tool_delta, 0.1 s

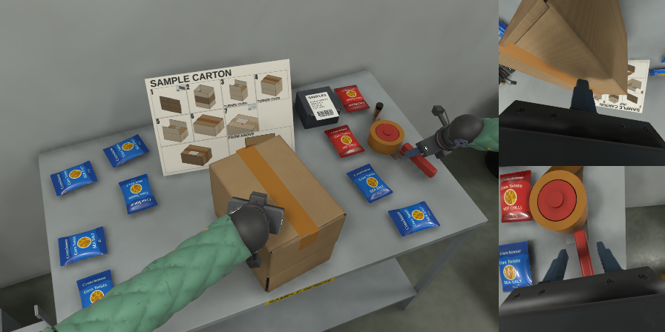R 532 1054 865, -27 88 40, 86 3 51, 55. L 41 849 533, 18 70 69, -97 0 25, 0. Base. Camera 1110, 1 80 60, 100 -2 0

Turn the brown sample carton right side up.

R506483467504492508500 L500509493504495503515 B500500500
